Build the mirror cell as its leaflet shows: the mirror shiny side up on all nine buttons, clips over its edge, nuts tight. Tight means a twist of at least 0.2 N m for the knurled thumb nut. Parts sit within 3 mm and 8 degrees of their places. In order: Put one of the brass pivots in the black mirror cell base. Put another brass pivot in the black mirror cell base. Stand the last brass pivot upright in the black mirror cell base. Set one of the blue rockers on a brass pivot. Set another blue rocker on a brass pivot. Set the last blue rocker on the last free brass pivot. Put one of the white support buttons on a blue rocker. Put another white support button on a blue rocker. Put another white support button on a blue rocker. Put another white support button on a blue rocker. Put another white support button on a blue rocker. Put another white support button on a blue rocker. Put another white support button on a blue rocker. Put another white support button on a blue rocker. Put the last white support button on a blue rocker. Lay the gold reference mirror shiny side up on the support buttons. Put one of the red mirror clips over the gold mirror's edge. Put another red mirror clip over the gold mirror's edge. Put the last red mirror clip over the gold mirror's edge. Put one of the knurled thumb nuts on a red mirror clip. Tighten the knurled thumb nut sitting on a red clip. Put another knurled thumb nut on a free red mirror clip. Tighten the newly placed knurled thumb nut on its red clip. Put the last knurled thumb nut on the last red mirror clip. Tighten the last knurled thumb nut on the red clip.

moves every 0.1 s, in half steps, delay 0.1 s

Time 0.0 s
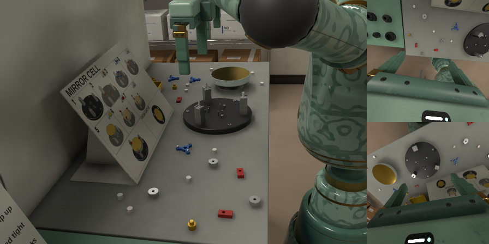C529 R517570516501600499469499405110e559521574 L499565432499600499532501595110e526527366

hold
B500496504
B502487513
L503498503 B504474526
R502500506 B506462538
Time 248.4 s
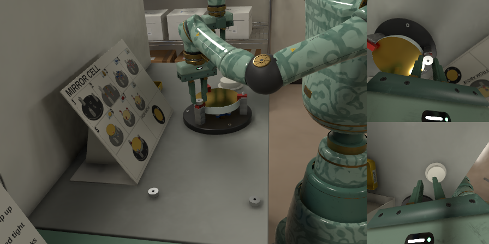C529 R525608598500600501594499534025e577559648 L503624508502600501406502467024e541582448

L499500498498510501500
L499500498498522501500
L499500498500526500500
L499500498501524502500
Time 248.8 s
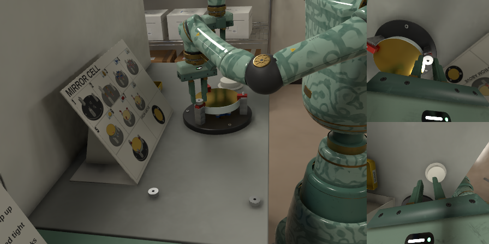C529 R525608598500600501594499534025e577559648 L503624508501600500404502474024e541582449

L500500497501520502500
L500500497498518501500
L500500497498516501500
L499500498500512500500
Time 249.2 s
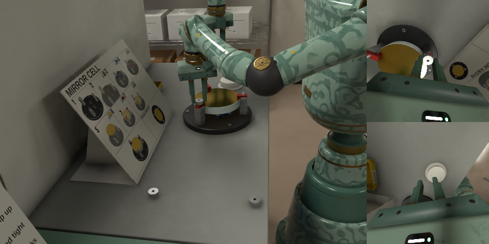C529 R525608598500600501594499534025e577559648 L503624508501600501401501488025e541583449

L499500498500508500500
L499500498500506500500
hold
hold
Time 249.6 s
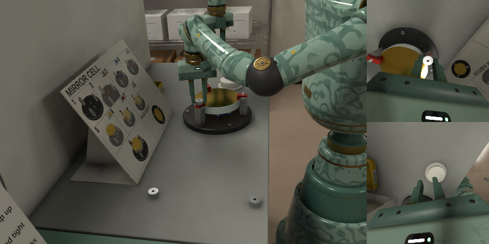C529 R525608598500600501594499534025e577559648 L502624508501600501400501495025e541583449

L499500498498502501515
L499500498498500501509
L499500498500500500500
hold
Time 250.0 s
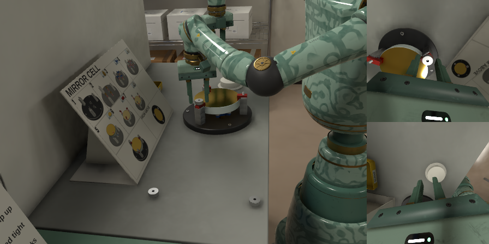C529 R525608598500600501594499534025e577559648 L502624508501600500400501496036e541583449

L503496500
L503486500
L502476496500498500500
L505470478500486500500
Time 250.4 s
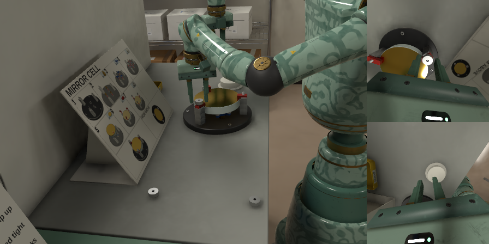C529 R525608598500600501594499534025e577559648 L502623508501600501400501496034e541583449

L513470453500470500505
L523484427500452500500
L529502409499440498500
L530514401499436498500
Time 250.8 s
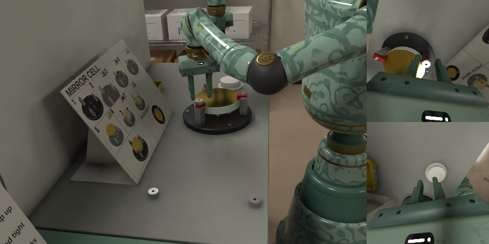C529 R525608598500600501594499534025e577559648 L505618499501600501403501476039e541578438

L529516396499434498500
L530518395499434498500e547502407
L531516396499434498500
L533516395499432498500
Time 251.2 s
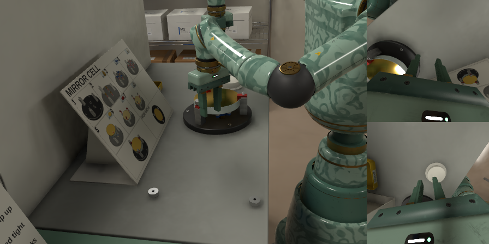C529 R525608598500600501594499534025e577559648 L511621478500600501424501435039e549578418

L533516395499434498500
L531518396500434497500
L533520398500434497504
L533518398499434498500
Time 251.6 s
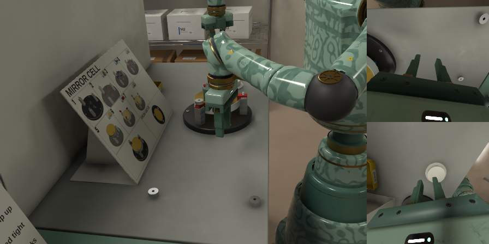C529 R525608598500600501594499534025e577559648 L518624457501600501463501407039e562576401

L534518400499436498500
L531516399500434500500
L531514399500434500500
L528512405497438500500
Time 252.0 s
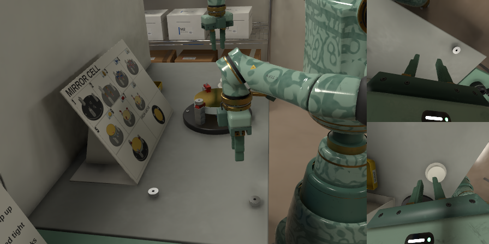C529 R525608598500600501594499534025e577559648 L525628437501600502510502400043e578573389

L524516416499446498500
L519524435500458500500
L514528455500470500500
L509530477500484500500
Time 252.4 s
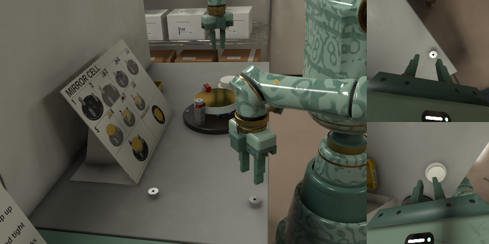C529 R525608598500600501594499534025e577559648 L530632420500600502547501412043e590570382

L504528489
L502518499
hold
hold
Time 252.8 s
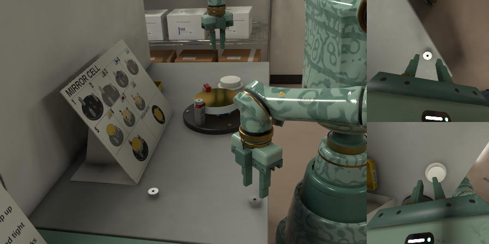C529 R525608598500600501594499534025e577559648 L531638416500600502554501416043e592570382

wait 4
L501498502
hold
hold
L500500500
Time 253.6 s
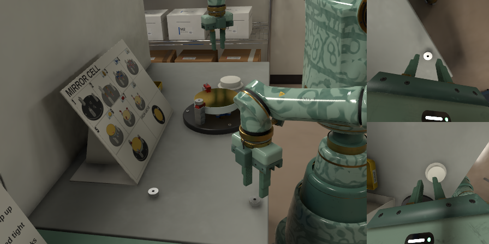C529 R525608598500600501594499534025e577559648 L531637417500600502553501415043e592570382

hold
L500504500
L500512500
L500524500
L500532500
L500532500498500501500
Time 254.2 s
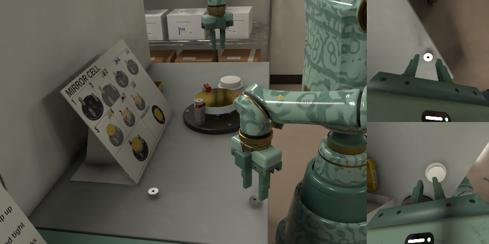C529 R525608598500600501594499534025e577559648 L531640417500600502553501415043e592571382

L502528499
L500518500
L500508497
hold
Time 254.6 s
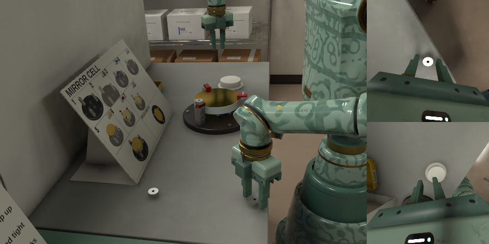C529 R525608598500600501594499534025e577559648 L531646417500600501553501415043e591574383

hold
hold
L501498502500500500460
L501500502500500500460
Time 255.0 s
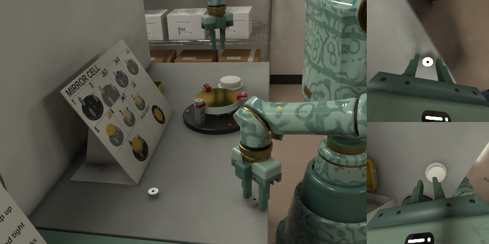C529 R525608598500600501594499534025e577559648 L531646416500600501553501415038e591574383

L500500500500500500476
L502500499
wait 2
L501488502
L502474506500498500500
L503460532500488500500
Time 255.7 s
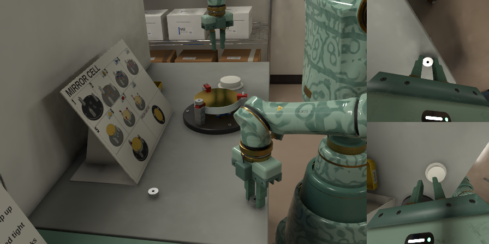C529 R525608598501600501594499534025e577559648 L531646416500600501553501415024e591573383

L504452564500478500500
L506456596500466500500
L509462617500458500500
L509468627500456497500
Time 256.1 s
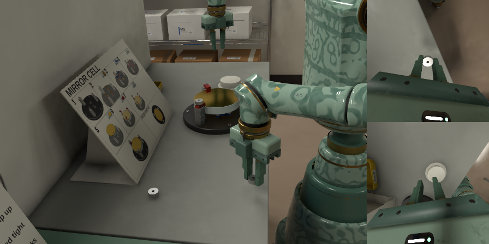C529 R525608598500600501594499534025e577559648 L532637428499600501566501425024e587573384

L509468630500454497500
L510470629500454500500
L513470629500452500500
L515468628502454499500
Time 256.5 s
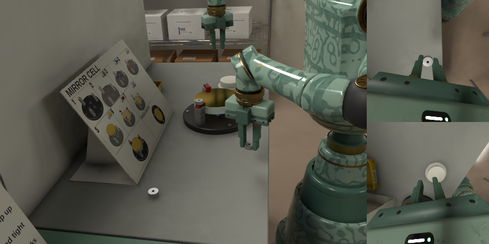C529 R525608598501600501594499534025e577559648 L533630456499600500586501449024e571575394

L512466628502454499500
L512466628500454500500
L511466626501452502500
L509468627503452500500
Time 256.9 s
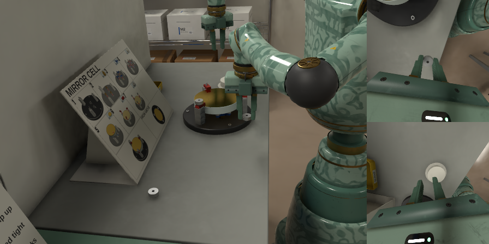C529 R525608598500600501594499534025e577559648 L536624483499600499598500481024e551571412

L509468630503454500500
L510470622502458499500
L509474609501460502500e470468605
L506490580503468500500
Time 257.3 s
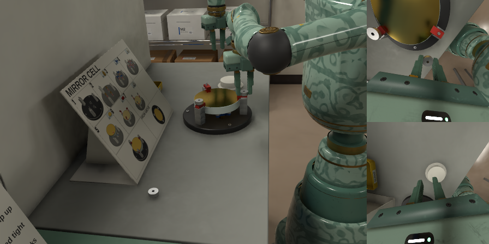C529 R525608598501600501594499534025e577559648 L537617509499600499599501513024e539562436

L503508554503478500500
L503520526
L502524509
L503516500
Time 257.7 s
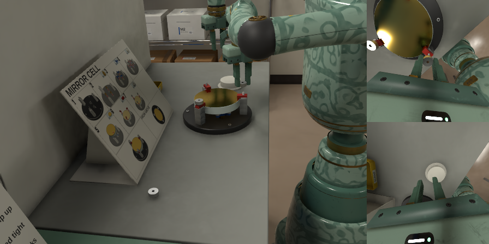C529 R525608598501600501594499534025e577559648 L538618522499600499596501529024e536561449

hold
hold
hold
L500500500
L500502500
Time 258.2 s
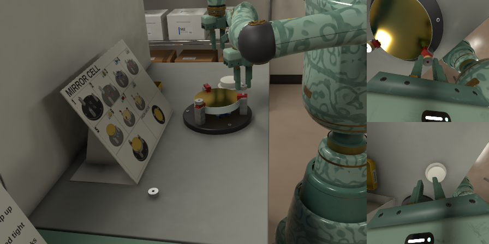C529 R525608598500600501594499534025e577559648 L538620522499600500596501529024e537563448

L502506499
L502508499
L502510499
L500510500
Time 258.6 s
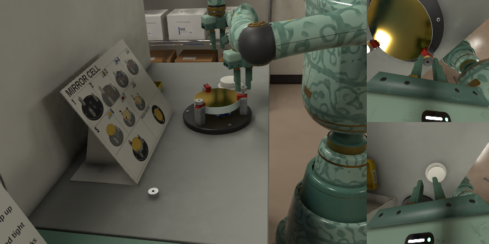C529 R525608598500600501594499534025e577559648 L538622522499600500596501529024e537564448

L502510499
L502510499
L502508499
hold
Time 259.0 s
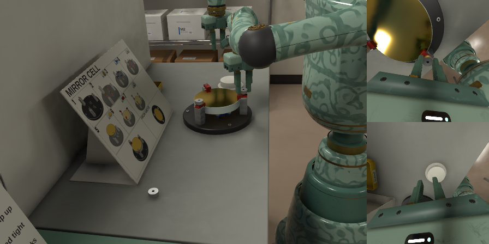C529 R525608598500600501594499534025e577559648 L539624522499600500596501529024e537565448

hold
L502502499500542500500
L502502499500586500500e504534499
L502502499500608500500
L500502497500610500500
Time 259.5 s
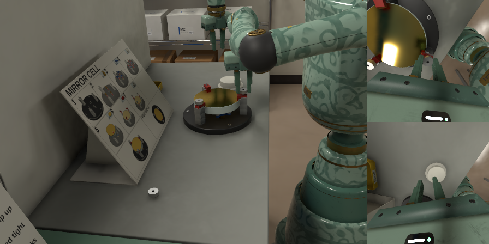C529 R525609598501600501594499534025e577559648 L539624522499600500600501491024e537568448

L500502497500610500500
L500502497500610500500e510540500
L500502497500610500500
L499502498500610500500
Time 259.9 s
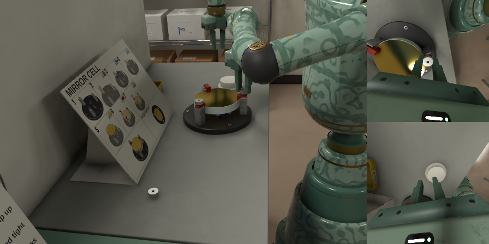C529 R525608598500600501594499534025e577559648 L540624521500600501564501423024e539575448

L499502498500608500500e511540504
L499502498500608500500
L499502498500610500500
L499502498500612500500e515540506
